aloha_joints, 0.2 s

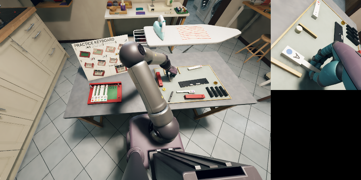R joints -30 52 -56 103 3 34 79, 503 -197 27, 0 -4 -100, -1 -100 4, 8, tips 15 35 124, 24 58 125, 6 58 125, -10 40 65, -22 40 58. Torso joints 578. Base. Head -4 60. Camera 9 149 667, 50 -4 -87, -8 -100 0
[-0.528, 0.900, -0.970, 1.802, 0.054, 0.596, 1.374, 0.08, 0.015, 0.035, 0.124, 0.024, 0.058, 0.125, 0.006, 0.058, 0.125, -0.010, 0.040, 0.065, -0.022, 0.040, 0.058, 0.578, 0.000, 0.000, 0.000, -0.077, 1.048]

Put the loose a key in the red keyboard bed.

[-0.528, 0.900, -0.970, 1.802, 0.054, 0.596, 1.374, 0.00, 0.017, 0.048, 0.120, 0.022, 0.051, 0.123, 0.006, 0.051, 0.122, -0.010, 0.040, 0.062, -0.020, 0.040, 0.056, 0.578, 0.000, 0.000, 0.000, -0.078, 1.048]
